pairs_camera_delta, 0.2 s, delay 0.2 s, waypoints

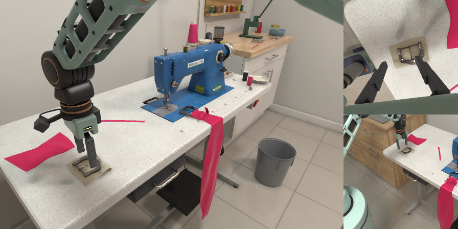R -213 106 562, -2 87 48, -66 -38 65, 63. Camera 425, 2 -88 -48

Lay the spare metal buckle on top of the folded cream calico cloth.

position x=+2 y=-52 z=-28 grip=+15
